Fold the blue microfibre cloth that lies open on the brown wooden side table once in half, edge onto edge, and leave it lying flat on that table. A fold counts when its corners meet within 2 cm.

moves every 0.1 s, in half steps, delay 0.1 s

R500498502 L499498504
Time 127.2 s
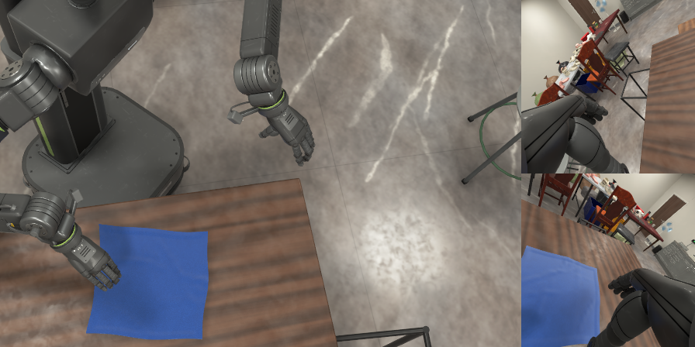C567 R462852338500600500583500444081t513490603i518589604m503590605r489590602l476588586e371827364 L554811392500600500417500555081t513510603i518411604m503410605r489410602l476412586e535763482

R500494502 L499494504
R500482502e500484498 L499484504e500486498
R499466504e500468500 L500468502e500470498
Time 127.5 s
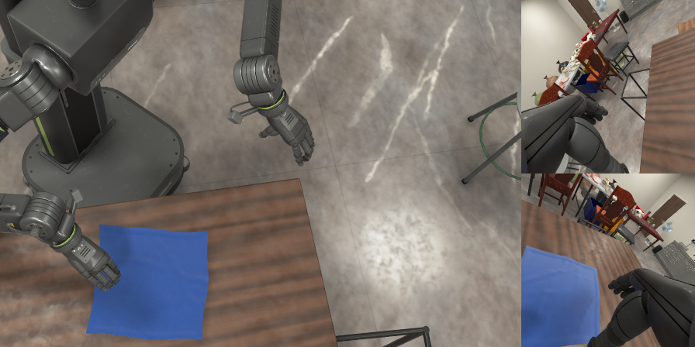C567 R462852338500600500583500444081t513490603i518589604m503590605r489590602l476588586e371827364 L554811392500600500417500556081t513510603i518411604m503410605r489410602l476412586e535763482

R499450504e500452498 L500450502e500454498
R499436504e503444497 L499436504e498446498
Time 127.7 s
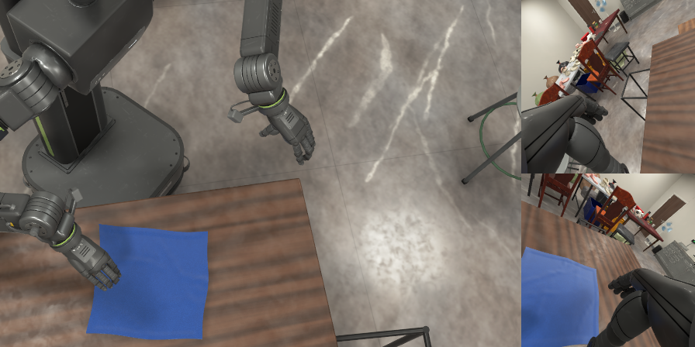C567 R462849338500600500583500444081t513490603i518589604m503590605r489590602l476588586e371823364 L554808392500600500417500555081t513510603i518411604m503410605r489410602l476412586e535759482

R500434502e503442497 L499432504e498444498
R500436502e502442498 L499436504e498444498
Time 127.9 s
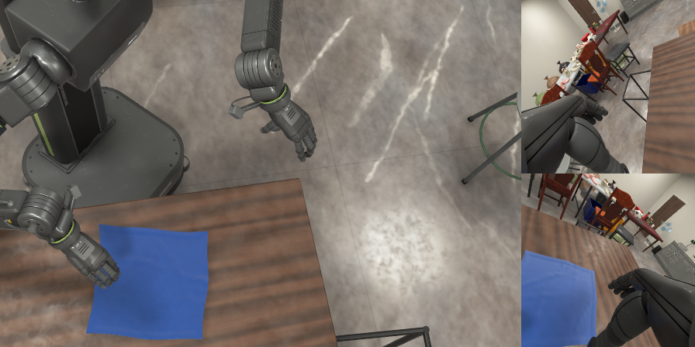C567 R462845338500600500583500444081t513490603i518589604m503590605r489590602l476588586e371821364 L554804392500600500417500555081t513510603i518411604m503410605r489410602l476412586e535757482

R500440502e500442498 L500440502e498444498
R499442504e500444500 L500444502e500446498
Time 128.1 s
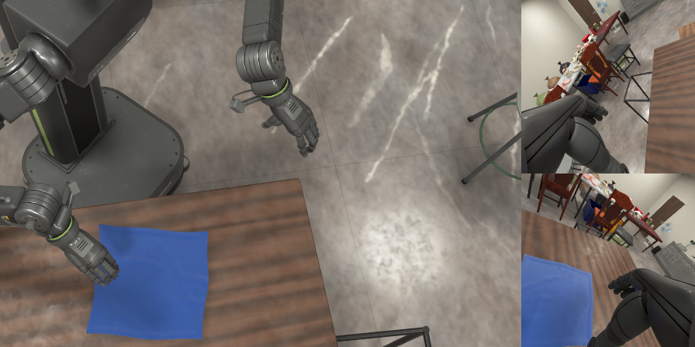C567 R462840338500600500583500444081t513490603i518589604m503590605r489590602l476588586e371816364 L554798392500600500417500556081t513510603i518411604m503410605r489410602l476412586e535752482

R499442504e500444500 L499444504e500446498
R499444504e500444500 L499444504e500446498
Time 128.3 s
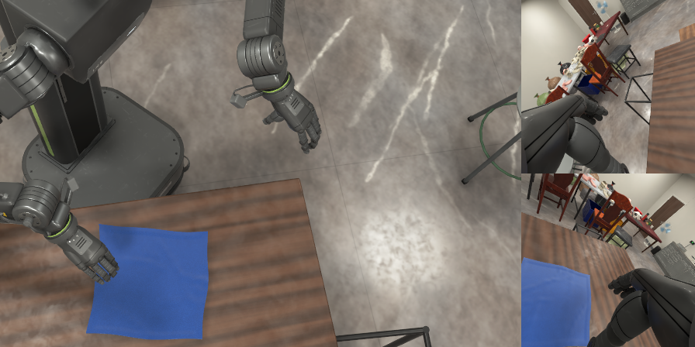C567 R462834338500600500583500444081t513490603i518589604m503590605r489590602l476588586e371809364 L554793392500600500417500556081t513510603i518411604m503410605r489410602l476412586e535745482

R500444502e500444500 L499444504e500446498
R500446502e500444500 L499446504e500446498
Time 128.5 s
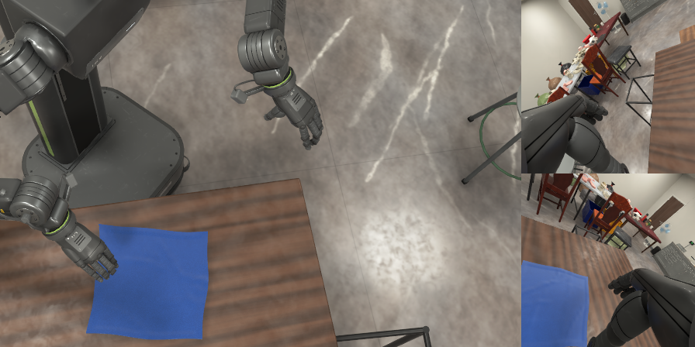C567 R462830338500600500583500444081t513490603i518589604m503590605r489590602l476588586e371807364 L554789392500600500417500556081t513510603i518411604m503410605r489410602l476412586e535743482

R500452502e500444502 L499454504e502448498
R499466504e498456502 L499466504e503458497
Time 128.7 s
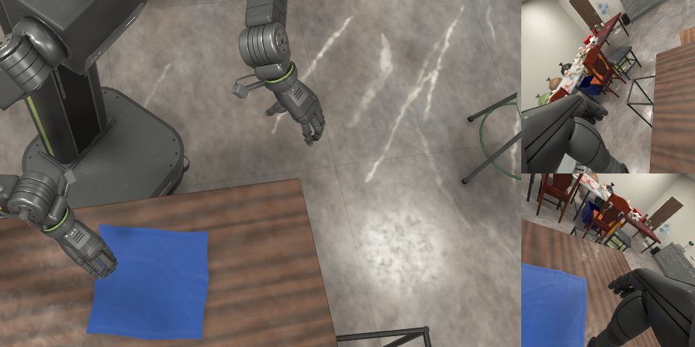C567 R462826338500600500583500444081t513490603i518589604m503590605r489590602l476588586e371803364 L554785392500600500417500556081t513510603i518411604m503410605r489410602l476412586e535739482

R499482504
hold
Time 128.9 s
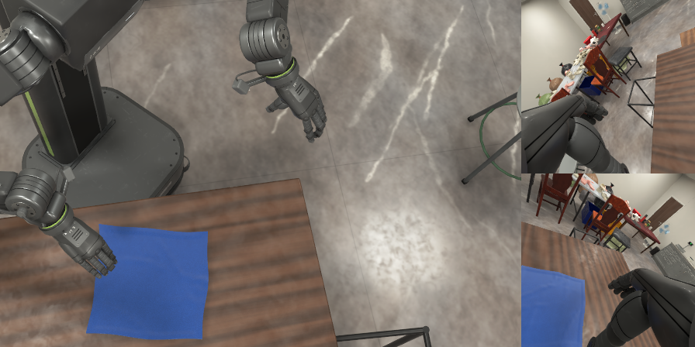C567 R462822338500600500583500444081t513490603i518589604m503590605r489590602l476588586e371797364 L554781392500600500417500555081t513510603i518411604m503410605r489410602l476412586e535733482

hold
L500498502
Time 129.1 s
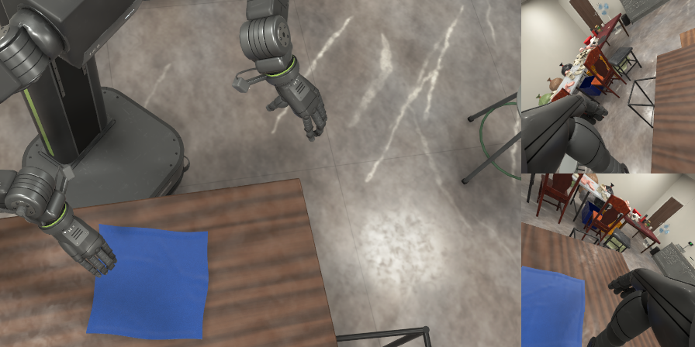C567 R462822338500600500583500444081t513490603i518589604m503590605r489590602l476588586e371797364 L554781392500600500417500556081t513510603i518411604m503410605r489410602l476412586e535733482

hold
hold
R498514508498504500500t500502501i500498501m500498500r500498500l500499501 L489516502498506500500t500498501i500502501m500502500r500502500l500501501
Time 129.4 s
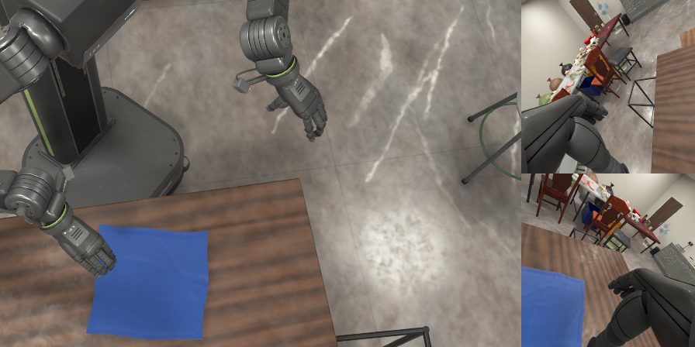C567 R462822338500600500583500444081t513490603i518589604m503590605r489590602l476588586e371797364 L554781392500600500417500555081t513510603i518411604m503410605r489410602l476412586e535733482

R499534512498508500500t500507501i500493501m500492500r500492500l500495503 L480538498498512500500t500493501i500507501m500508500r500508500l500506503
R498562518498516498500t500511501i500488501m500488500r500488500l500491504 L467568493498520500500t500489501i500512501m500512500r500512500l500509504
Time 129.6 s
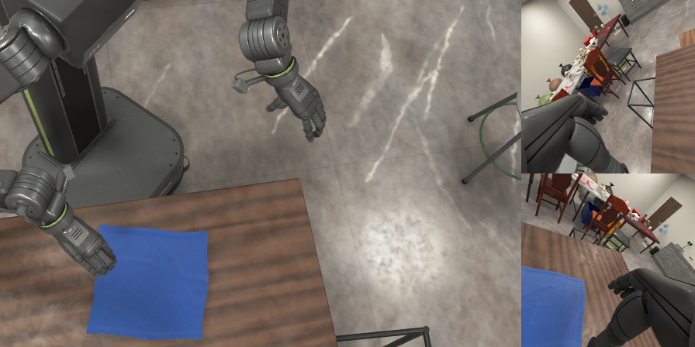C567 R462824338500600500582500443081t513492604i518586605m503587605r489587602l476586587e370798365 L553783392500600500418500558081t513508604i518414605m503413605r490413602l476414587e535734482

R499582524498520498500t500512500i500488500m500488500r500488500l501491504e488526518 L456592486498526500500t500488500i500512500m500512500r500512500
R500596531497524497500t500512500i500489500m500488500r500488500l501492503e492528517 L447612482496532499500t500488500i500511500m500512500r500512500l500506503
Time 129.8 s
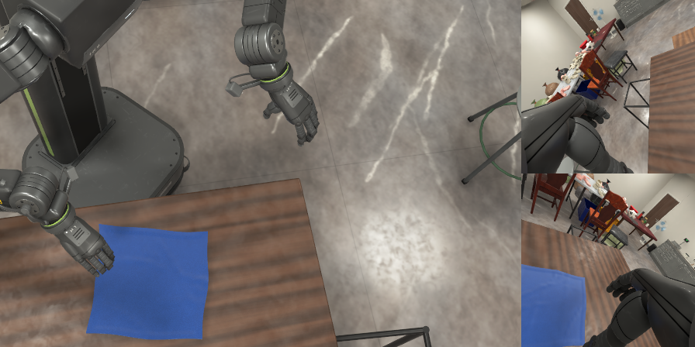C567 R462829339500600499580499440069t513498605i518579606m503580605r489580602l476581589e370798365 L551788391500600499421501561069t513502605i518421606m503420605r490419602l476419589e536735482

R498602536497526497500t500512500i500489500m500488500r500488500l500491502e495528515 L443622482496534499500t500488500i500511500m500512500r500512500l501508502
R497604540497526497500t500505500i500497500m500498500r500494500e499534516 L440628483496536499500t500495500i500503500m500502500r500507500l501508502e530560474
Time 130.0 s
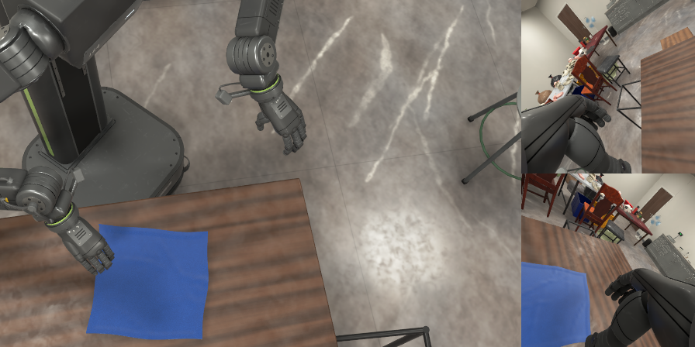C567 R462837342501600498576498434056t513505604i518573605m503574605r490574602l477577591e369801367 L547797389501600499427502568056t513495604i518427605m503426605r490426602l476422590e538737481

R497602542497526497500t501517498i500492499m500496499r500495500l500493501e503538513 L442630485496536499500t501483498i500508499m500504499r500506500l500509501e533570470
R499598545497524497500t500503500i500497500m500496500 L442630485494538499500t500497500i500503500m500504500l500504500e533580468
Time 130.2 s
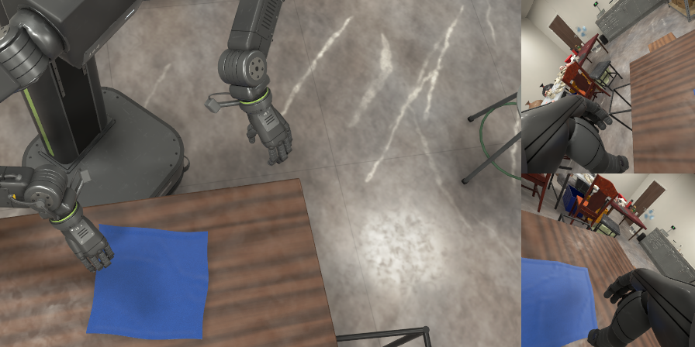C567 R461848345501600497569497428046t513511604i518569605m503571605r490569602l477570592e369805369 L541811387501600498436503577046t513489604i518431605m503429605r490432602l477429592e541744477

R500594547497524497500t500509499i500494499l500497500 L444630484494538499500t500491499i500506499m500505499r500502500l500503500e533594468
R498590549497524497500t501519496i500488498m500491499 L446632484494538499500t501481496i500512498m500509499e529600467
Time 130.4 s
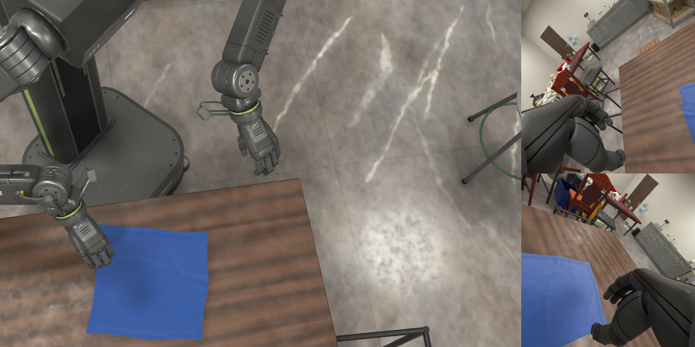C567 R462854348502600496565496424038t513516604i518566605m503567605r490567602l477569592e369806369 L538819386501600496442504582038t513484604i518434605m503433605r490434602l477432592e542747476

R497586551497524497500t500497500i500501500m500499500r500499500 L448632485496536499500t499503500i500499500m500501500e527616469
R497582554497524497500i500504501 L450634485496536499500i500496501e522624472
